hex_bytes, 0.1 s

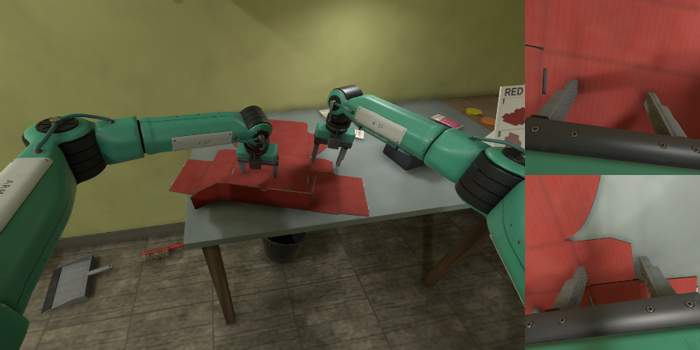R 208 498 610, -7 100 0, 98 7 -18, 70. L -10 509 567, 4 97 26, 99 0 -17, 90. Base. Head 5 43. Camera 526, 0 68 73, 100 0 0

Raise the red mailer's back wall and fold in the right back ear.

81380C85D8008008005C68008008008008008002E9800800800800800
